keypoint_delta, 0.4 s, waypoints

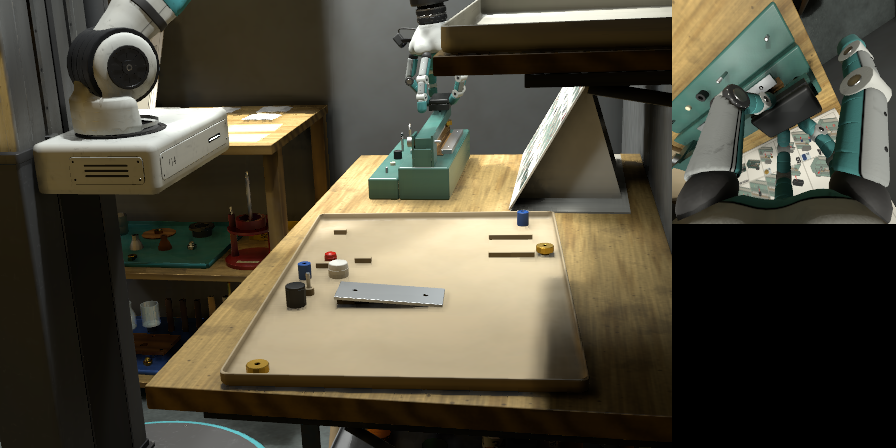R 195 302 1859, 10 99 -2, 97 -10 -22, 38, tips 0 -29 146, 89 -29 145, 16 21 146, -16 21 146, -89 -29 145. Base. Camera 438, -2 29 96, 100 6 0

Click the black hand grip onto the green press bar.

R501505501511498495483502501t500523488i500500500m498482493r502480492l500500500 B500500500
